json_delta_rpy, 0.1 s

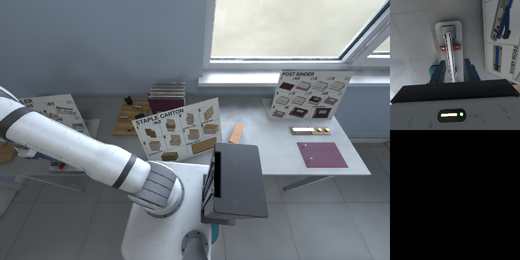R 654 -140 117, 0 0 -100, 7 -100 0, 40. Base. Head -85 58. Camera -70 81 793, 5 -53 -85, -100 -9 0

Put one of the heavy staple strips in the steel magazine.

{"arm": {"position": {"x": -1.4, "y": -1.1, "z": 0.3}}}
